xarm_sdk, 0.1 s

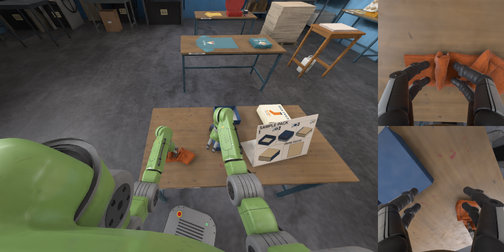R 533 -13 150, 0 0 -100, -96 26 0, 90, tips 18 -53 147, 18 53 147, -18 53 147, -18 -53 147. L 433 267 24, 0 0 -100, 34 -94 0, 44, tips 18 30 147, 18 -30 147, -18 -30 146, -18 30 146. Base. Camera 105 23 841, 58 18 -79, 30 -96 0
right.set_servo_cartesian([533.4, -12.9, 150.0, -179.8, 0.1, -105.3])
right.set_gripper_position(604)
right.move_thumb(18.4, -53.1, 146.7)
right.move_index(18.4, 52.6, 146.6)
right.move_middle(-18.4, 53.1, 147.0)
right.move_ring(-18.4, -53.0, 146.8)
left.set_servo_cartesian([432.9, 267.1, 23.6, -179.9, 0.0, 19.9])
left.set_gripper_position(296)
left.move_thumb(18.1, 29.9, 147.0)
left.move_index(18.4, -30.0, 146.9)
left.move_middle(-18.4, -30.3, 146.3)
left.move_ring(-18.4, 29.6, 146.4)
base.move(0.0, 0.0, 0.0)

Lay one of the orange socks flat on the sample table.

right.set_servo_cartesian([533.5, -12.9, 150.0, -179.8, 0.1, -105.3])
right.set_gripper_position(608)
right.move_thumb(18.4, -53.2, 146.7)
right.move_index(18.4, 53.0, 146.5)
right.move_middle(-18.4, 53.4, 146.9)
right.move_ring(-18.4, -53.4, 146.8)
left.set_servo_cartesian([432.9, 267.4, 22.8, -179.9, 0.0, 19.9])
left.set_gripper_position(245)
left.move_thumb(18.1, 23.8, 146.0)
left.move_index(18.4, -24.0, 145.9)
left.move_middle(-18.4, -26.3, 146.3)
left.move_ring(-18.4, 24.6, 146.4)
base.move(-0.1, 0.0, 0.0)
